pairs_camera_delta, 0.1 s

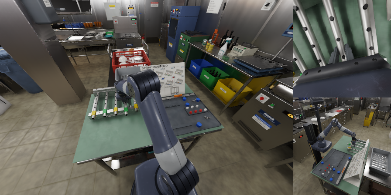R -179 37 827, -6 52 85, 98 -15 16, 21. Base. Camera 656, 0 -72 -69

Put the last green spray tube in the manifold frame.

position x=+0 y=+3 z=+3 rotation rx=+0.0 ry=-0.1 rz=+0.1 grip=-21 | base forward=+0 left=+0 turn_left=+0.0
